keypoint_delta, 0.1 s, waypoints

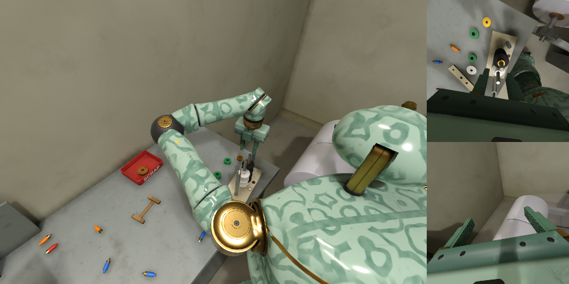R 583 586 701, 10 34 93, 99 -2 -10, 110. L 137 592 580, 0 100 0, 86 0 -51, 37. Base. Camera 1594, 0 69 72, 100 -1 0

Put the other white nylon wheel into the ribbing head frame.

R499501499500496502500497502 L432519484518500489478499512 B500500500
